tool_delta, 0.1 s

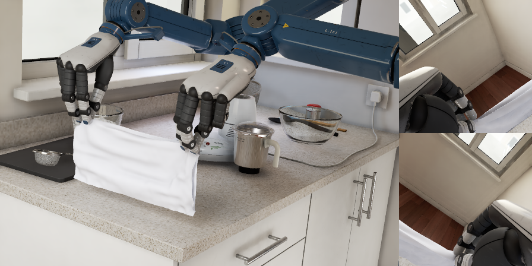R -238 336 1432, -5 100 -7, -59 -9 -80, 0, tips 21 56 178, 33 72 178, 9 72 179, -14 61 80, -31 60 72. L 15 335 1254, -12 99 0, 66 9 75, 0, tips 22 -60 175, 33 -77 178, 8 -76 177, -15 -61 80, -31 -59 73. Camera 532, 2 24 97, 100 -8 0

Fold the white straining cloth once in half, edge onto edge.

R499493512498500500500t501513496i499496498m499492496r500500500l501500500 L500507512502500501501t500497499i500502499m500502499r500500500l501500501
